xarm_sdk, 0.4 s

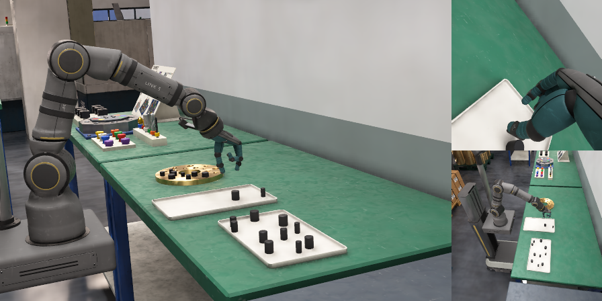R 517 8 78, 0 0 -100, 99 11 0, 19, tips 12 18 105, 13 61 105, 5 37 62. Base. Camera -62 -1412 441, 37 91 -20, 92 -38 -5
arm.set_servo_cartesian([517.3, 7.7, 78.3, 179.8, -0.2, 96.6])
arm.set_gripper_position(197)
arm.move_thumb(12.3, 17.7, 104.6)
arm.move_index(12.7, 61.1, 105.4)
arm.move_middle(5.2, 36.7, 62.0)
base.move(0.0, 0.0, 0.0)

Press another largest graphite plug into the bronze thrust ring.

arm.set_servo_cartesian([507.4, -38.6, 67.7, 179.8, -0.1, 92.7])
arm.set_gripper_position(196)
arm.move_thumb(12.4, 17.5, 104.6)
arm.move_index(12.3, 61.0, 105.4)
arm.move_middle(4.8, 37.0, 61.5)
